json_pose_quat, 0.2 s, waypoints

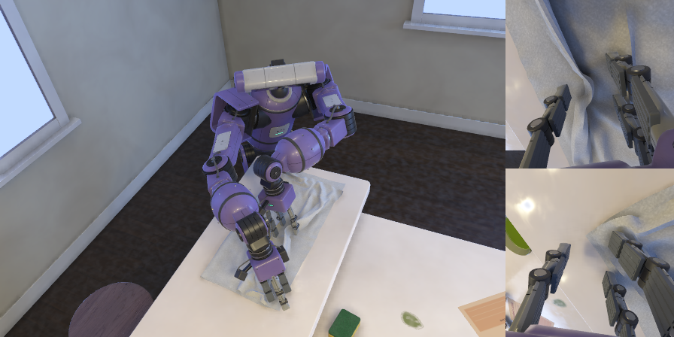R 843 -296 33, 33 15 -93, -94 3 -33, 50. L 612 -183 34, 15 14 -98, -73 -65 -20, 51. Camera 1471 -482 1111, -73 18 -66, 32 94 -10
{"right": {"position": [0.843, -0.296, 0.033], "rotation": [0.171, -0.694, 0.696, -0.065], "gripper": 0.050}, "left": {"position": [0.612, -0.183, 0.034], "rotation": [0.094, -0.908, 0.406, -0.043], "gripper": 0.051}}

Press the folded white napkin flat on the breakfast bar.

{"right": {"position": [0.844, -0.296, 0.032], "rotation": [0.172, -0.695, 0.695, -0.065]}, "left": {"position": [0.613, -0.184, 0.051]}}
